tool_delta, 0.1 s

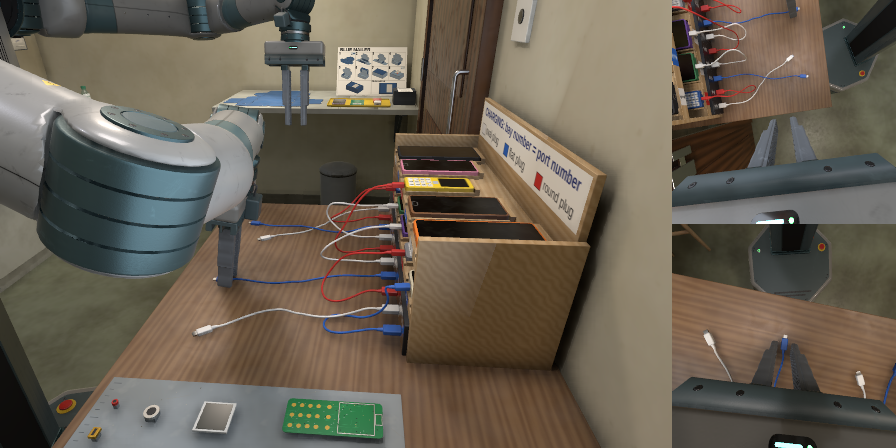R -192 402 602, -18 98 0, 3 0 100, 24. L -92 207 945, -2 98 -21, -100 0 8, 24. Camera 416, 0 45 89, 100 0 0

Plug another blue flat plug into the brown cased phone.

R500501500500500500476 L500500500
